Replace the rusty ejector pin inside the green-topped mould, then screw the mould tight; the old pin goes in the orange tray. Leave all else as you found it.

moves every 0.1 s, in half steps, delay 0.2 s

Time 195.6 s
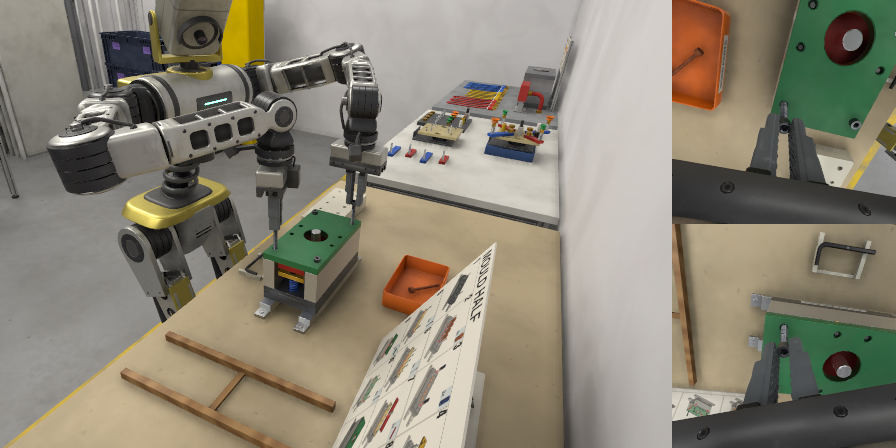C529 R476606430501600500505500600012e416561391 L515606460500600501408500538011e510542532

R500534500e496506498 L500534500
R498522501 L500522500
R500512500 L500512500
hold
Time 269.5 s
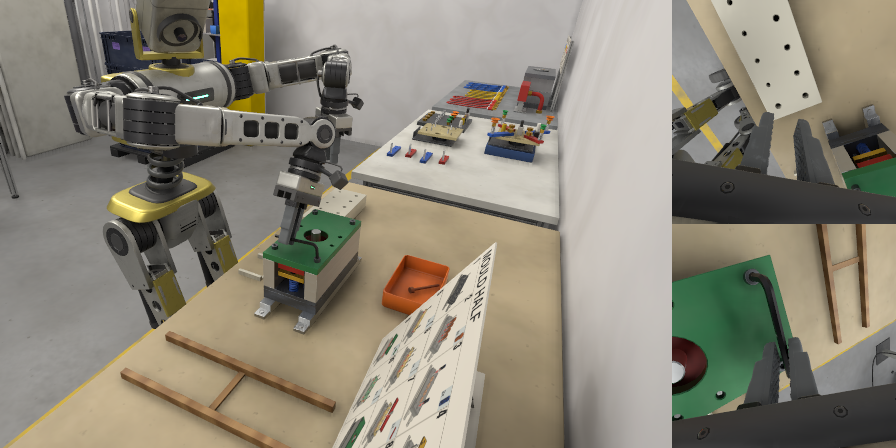C529 R481612426477586455461449423011e432551417 L501602518500600500550500413021e501551590

R509492495459500521500e548498576
R507494496463498519500e537508564
R503494498473498513500e525512543
R502498499488500507500
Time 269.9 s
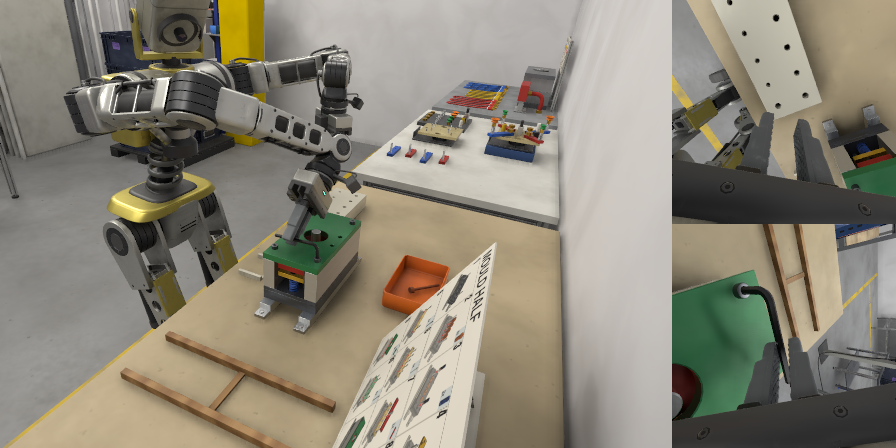C529 R483610425464561430472421445011e443547434 L501602518500600500550500413021e501551590

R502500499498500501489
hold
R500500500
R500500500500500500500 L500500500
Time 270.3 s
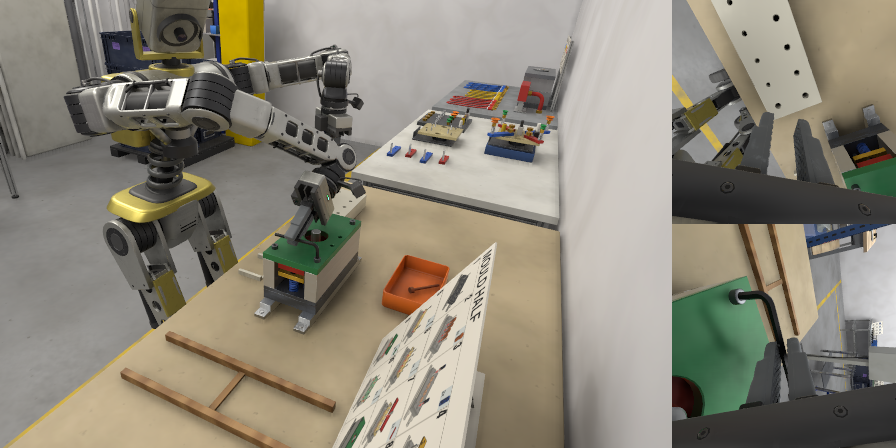C529 R483609424461550423478413456005e446549440 L501602518500600500549500413021e501551590

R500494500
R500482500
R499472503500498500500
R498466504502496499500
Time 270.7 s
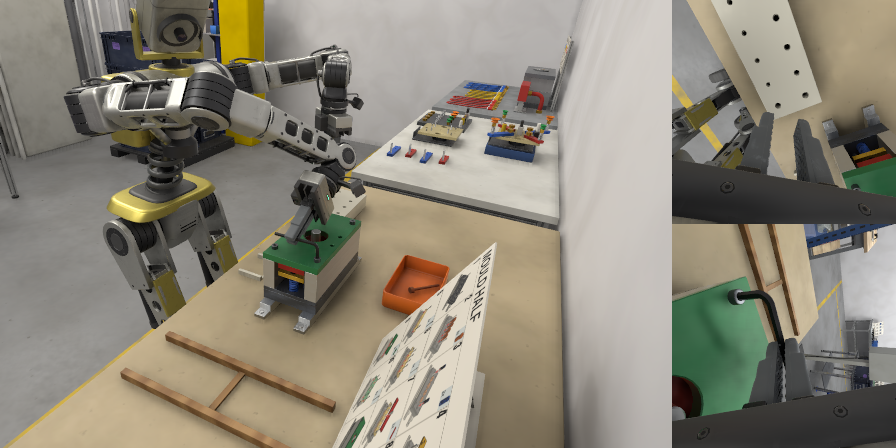C529 R483608424461550423478413455005e446549440 L501602518500600500550500413021e501551590

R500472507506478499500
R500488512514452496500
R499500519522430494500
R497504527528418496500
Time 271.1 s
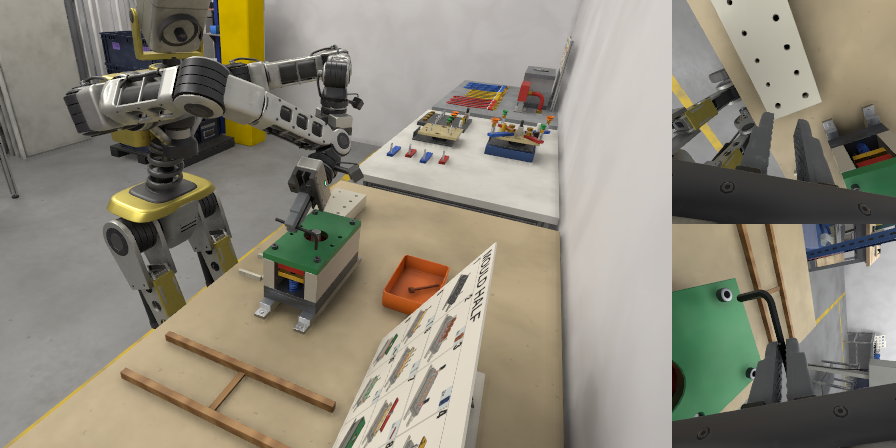C529 R483603426471553420483415450006e444543438 L501602518500600500550500413021e501551590

R495506535529412502500
R492508539529410506500
R491508540528410512500e414482430
R487508542525410516500e410494432
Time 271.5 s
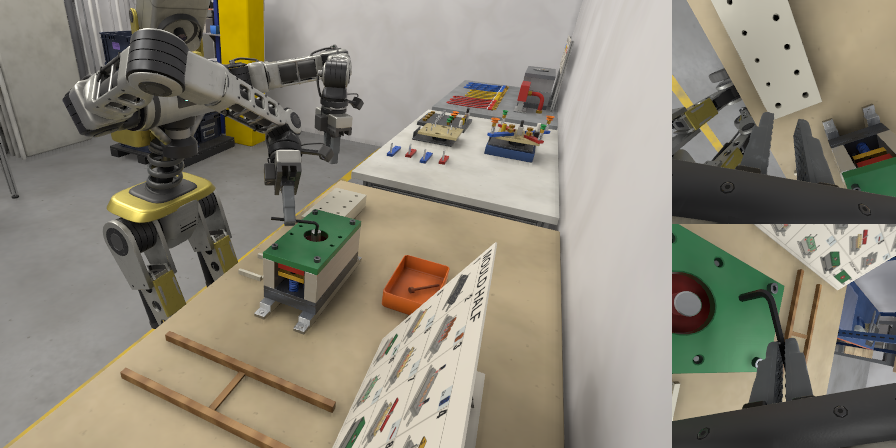C529 R483603432519568430519427434005e431532426 L501602518500600500550500413021e501551590

R484506544523408519500e410504439
R481506543520408523500e415512448
R478506542515410526500
R477506541510410526500
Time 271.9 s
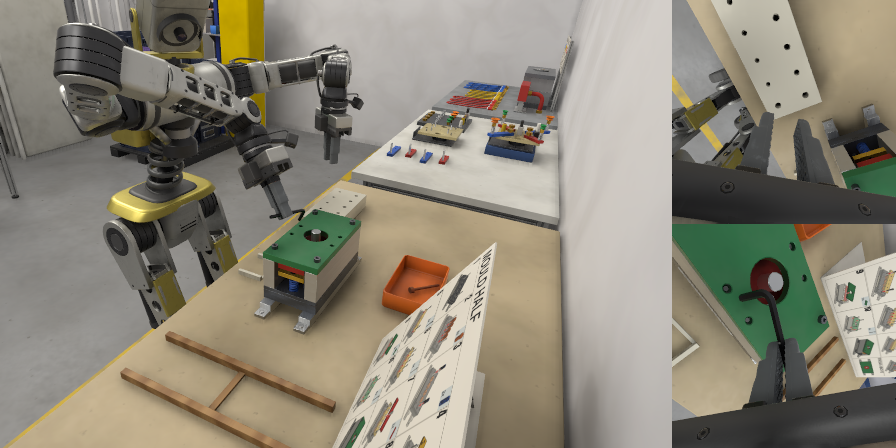C529 R479605441546583467568444453005e412530411 L501602518500600500550500413021e501551590

R475506540505408529500
R473508537499408531500
R474508531495408528500
R474512527491408528500
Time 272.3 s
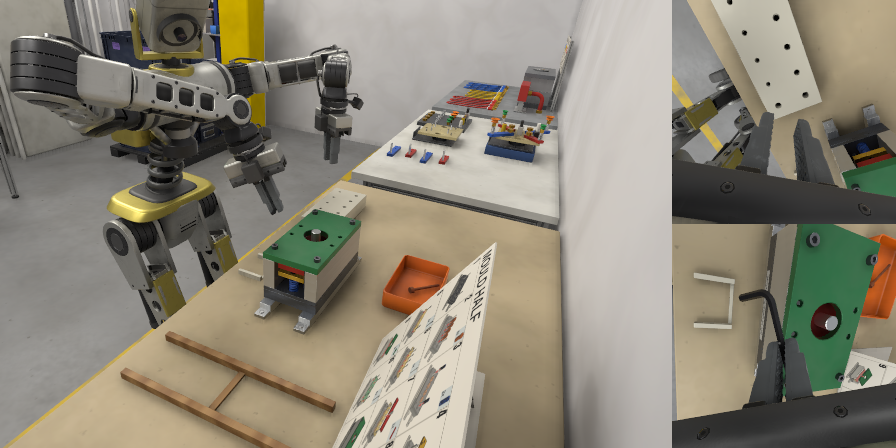C529 R474606450538593502592462506005e401534404 L501602518500600500550500413021e501551590

R475512524485408527500e540502514
R475514521481408523500e546496520
R476516518479408519500e548498523
R478518515475408517500e549498525
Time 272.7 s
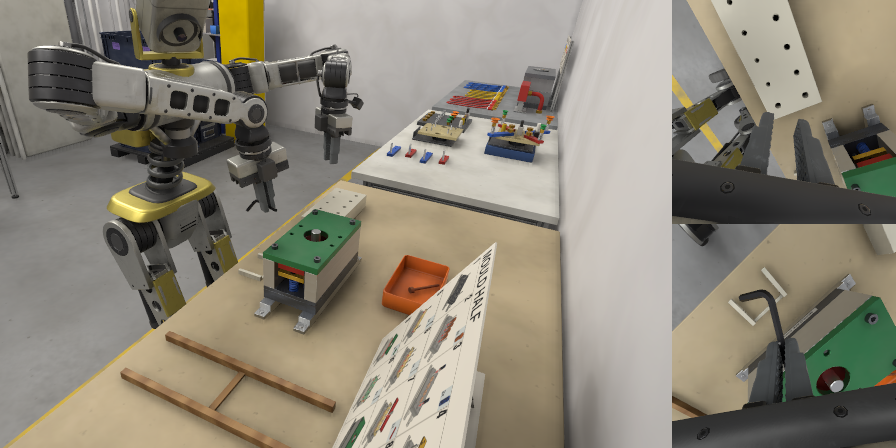C529 R468608455513599511572483567005e406537405 L501602518500600500550500413021e501551590

R480526514472410511500e549496529
R480538518469410506500e551496533
R484550516466410501500e552500535
R490558510466410497500e549506534
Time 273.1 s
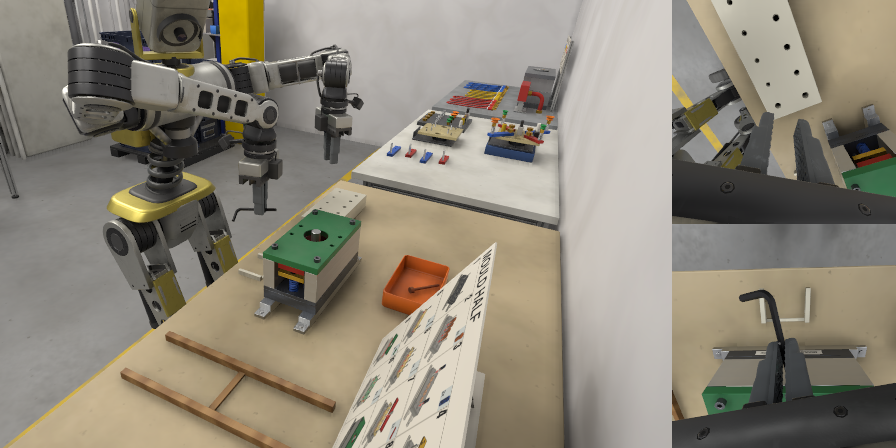C529 R464613459499600495514505599005e416536410 L501602518500600500550500413021e501551590

R495566507469412490500e543512531
R500570507470412485500
R502568508476414482500
R503564510479420480500
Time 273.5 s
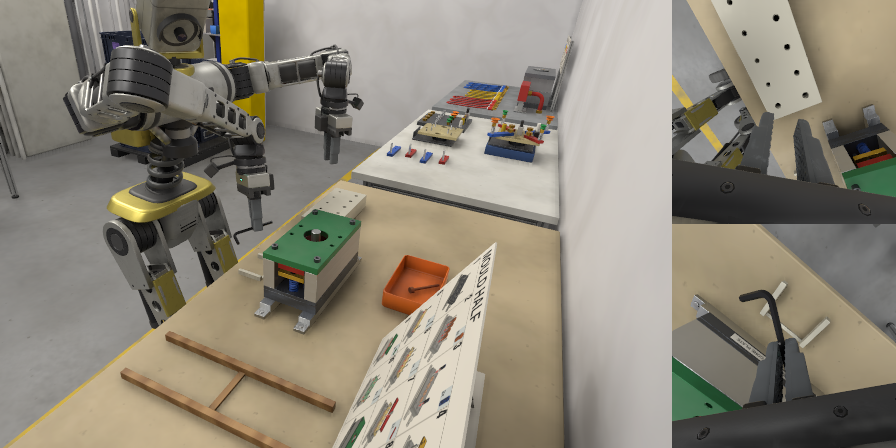C529 R462627461515595474452530582005e426537417 L501602518500600500549500413021e501551590

R503550510485436481500
R503532510492456486500
R503516505498476492500
R501508502498490497500
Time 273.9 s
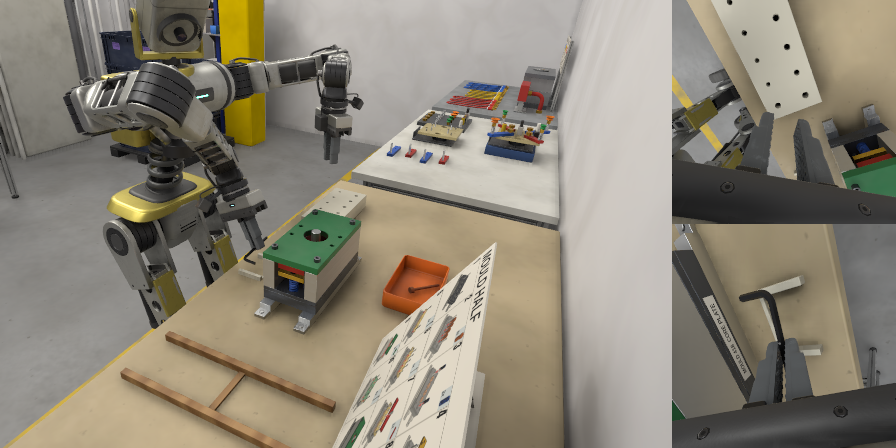C529 R462639463541588477423547542005e432544421 L501602518500600500549500413021e501551590

R500502500499498498500
hold
hold
hold
R502498499
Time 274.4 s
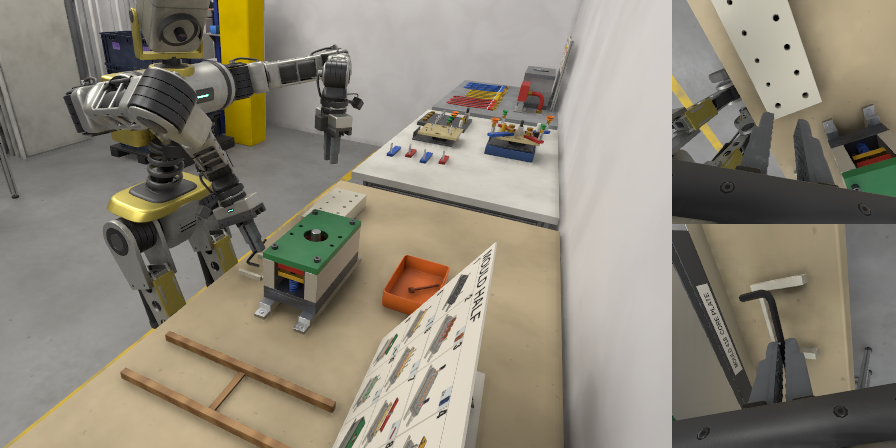C529 R462641463545587479421550536005e433546420 L501602518500600500550500413021e501551590

R503498498
hold
hold
hold
R499508498495502503500
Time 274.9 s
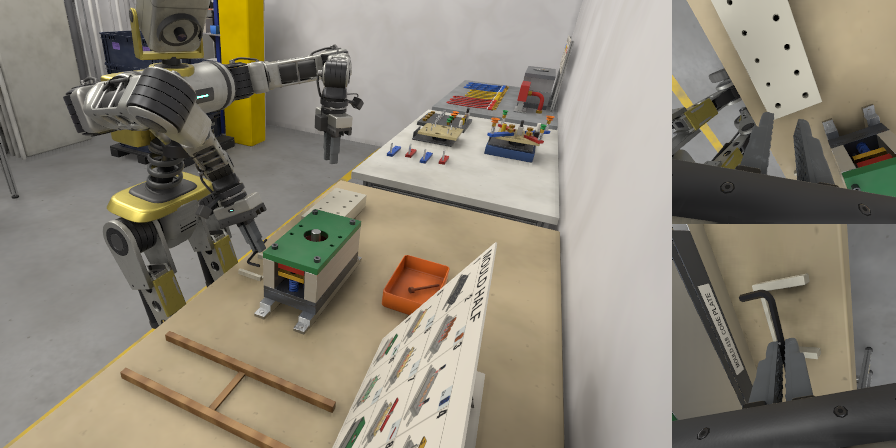C529 R463640463545587479421550536005e433545420 L501602518500600500550500413021e501551590

R497516499490506506500
R497524502487508510500
R497528502485510511500
R497524499491506508500
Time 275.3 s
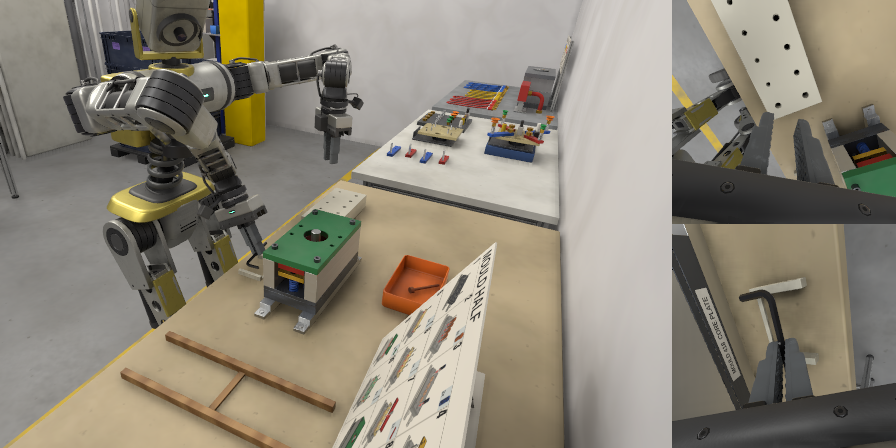C529 R462643463542587473421549536005e435547423 L501602518500600500550500413021e501551590

R498516501
R500508500
R500502500500500500514
R500500500500500500506
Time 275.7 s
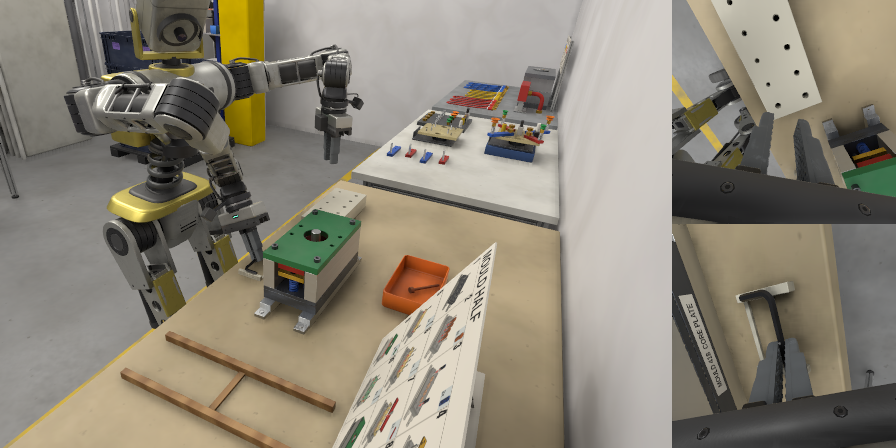C529 R462647463537587467420548536005e440550428 L501602518500600500550500413021e501551590

hold
hold
hold
hold
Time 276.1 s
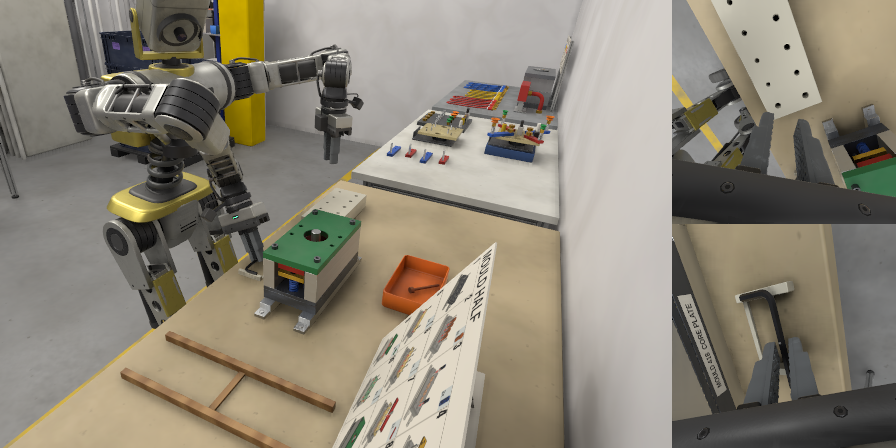C529 R462647463537587467420548536011e440551428 L501602518500600500550500413021e501551590

R495490503 L500500500500500500505
R488476507500502500503 L500500500500500500507
R481460506501506502500
R473450497506512506511 L500500500500500500507
R461444472515528514500
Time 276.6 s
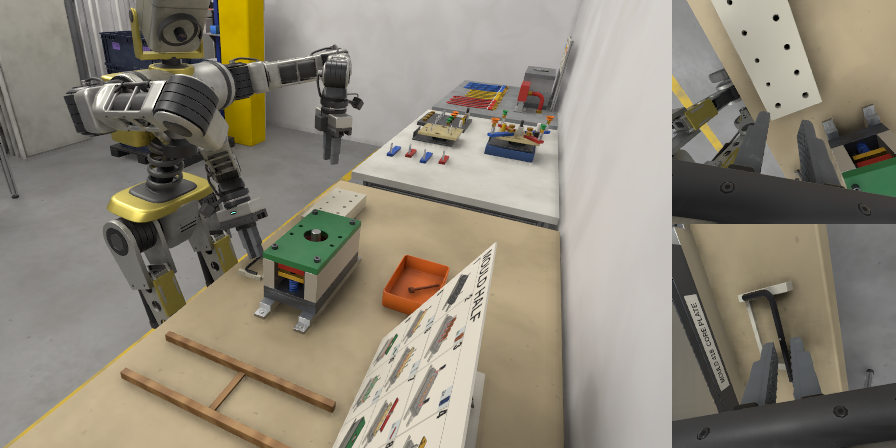C529 R460644464537587467420548537014e440549428 L501602518500600500550500413028e501551590

R450442448526542522512 L500500500500500500508
R445438440535552524500
R445438440537554520509 L499500498500500500505
R449440444537550516500e345506423
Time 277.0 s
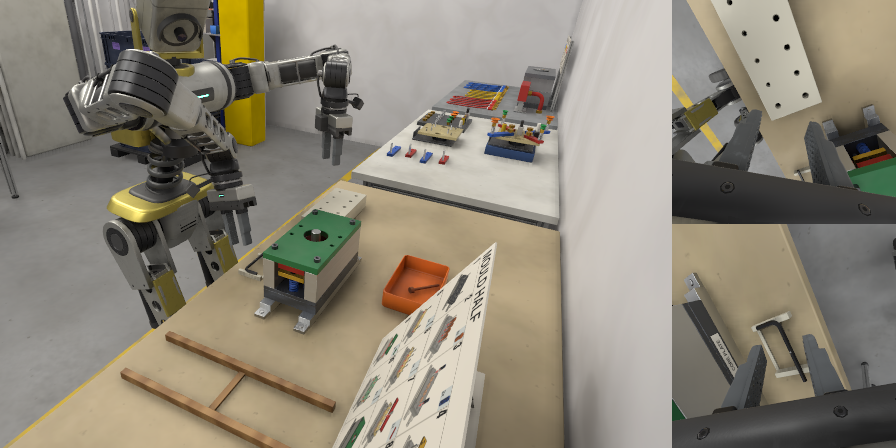C529 R451631457519594473427532561037e427539418 L501602518500600500550500413043e501551590

R455446450533544513504e356532438
R467460463526534508500
R480476477515522505500 L501500502
R491490489506510503500e473516493
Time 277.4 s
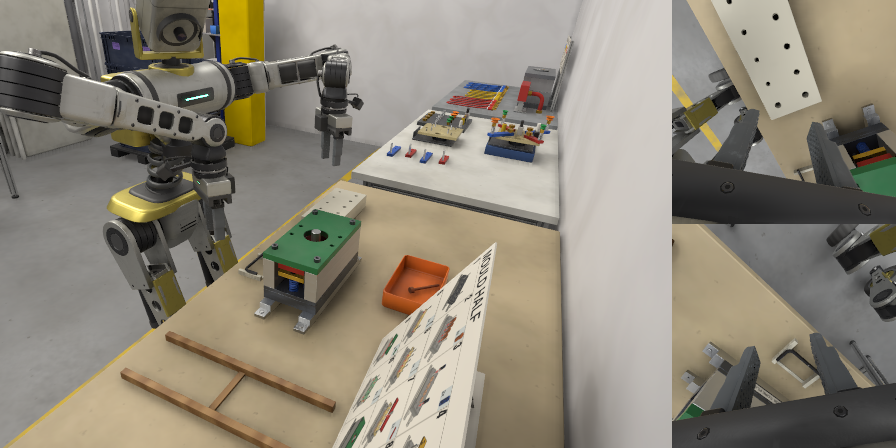C529 R441619445502600495451505587050e395539400 L501602518500600500550500413048e501551590

L501500502500500500505
hold
L500498500500500500496
hold
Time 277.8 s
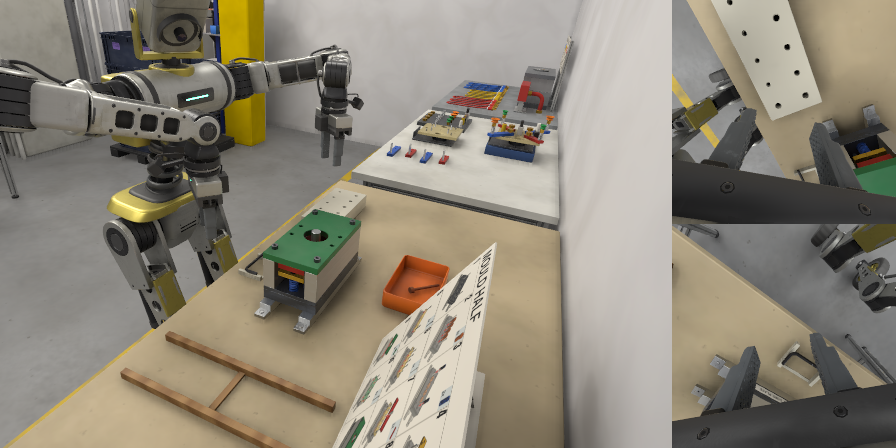C529 R439617443500600500457500590050e387543398 L501602518500600500550500413053e501551590

hold
hold
hold
hold
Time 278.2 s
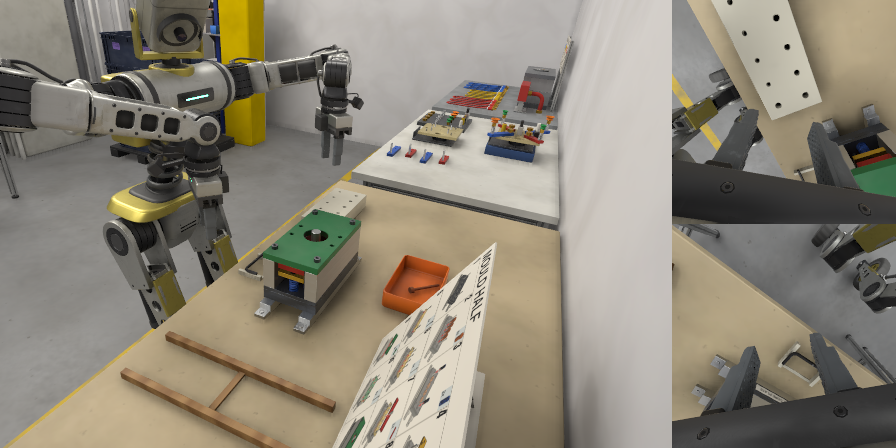C529 R439617443500600500457500590050e387543398 L501602518500600500550500413050e501551590

hold
hold
hold
hold
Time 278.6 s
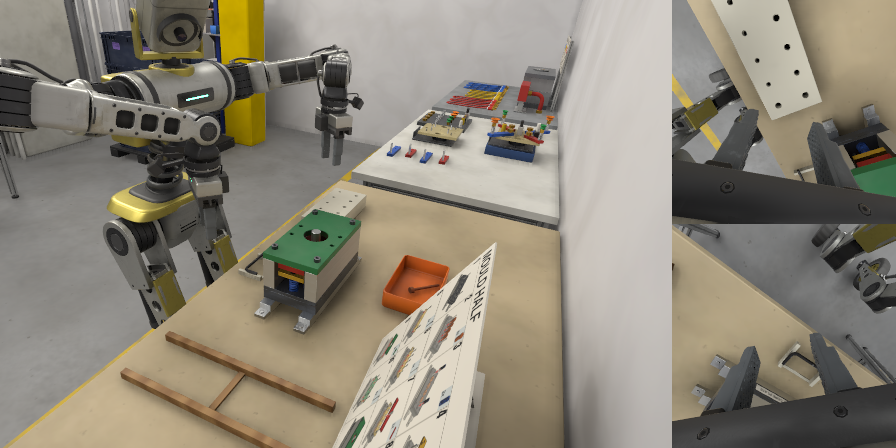C529 R439617443500600500457500590050e387543398 L501602518500600500550500413050e501551590

hold
hold
hold
hold
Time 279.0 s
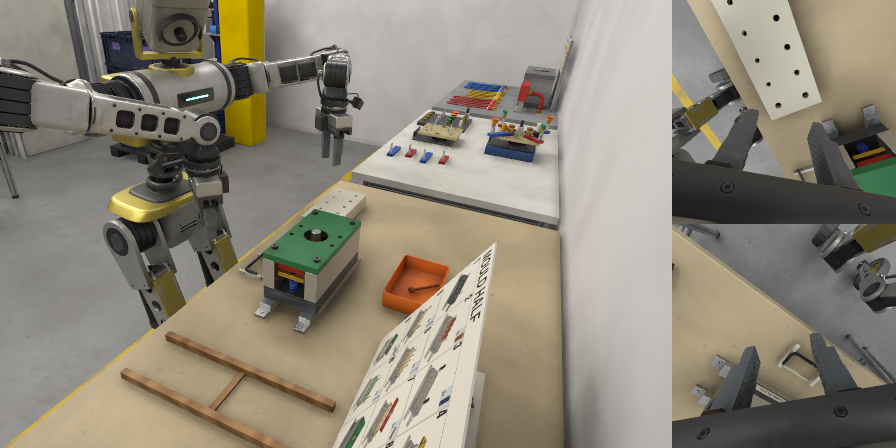C529 R439617443500600500457500590050e387543398 L501602518500600500550500413050e501551590

done
